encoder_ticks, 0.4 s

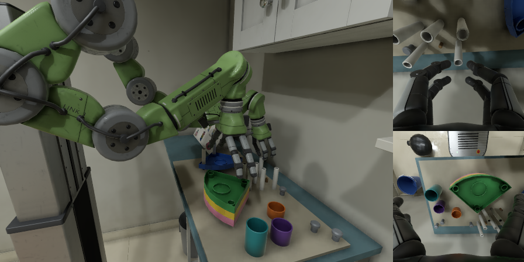R joints -16 -51 96 73 105 165 30, 370 -118 227, 0 0 -100, 0 100 0, 126, tips 18 -101 127, 18 102 129, -18 102 129, -18 -102 129. L joints -10 23 17 68 144 109 59, 654 104 122, 31 -3 -95, 9 100 0, 28, tips 19 22 146, 18 -22 147, -18 -23 146, -18 22 147. Torso joints 838. Base. Camera 147 -586 478, 25 92 -29, 96 -26 0
1871,1465,3144,2881,3239,3926,2392,126,18,-101,127,18,102,129,-18,102,129,-18,-102,129,1936,2306,2243,2821,3681,3288,2724,28,19,22,146,18,-22,147,-18,-23,146,-18,22,147,838,0,0,2048

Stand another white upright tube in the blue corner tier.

1871,1465,3144,2881,3239,3926,2392,126,18,-101,127,18,102,129,-18,102,129,-18,-102,129,1934,2308,2225,2811,3699,3250,2745,16,19,17,146,18,-16,147,-18,-12,146,-18,17,147,838,0,0,2048
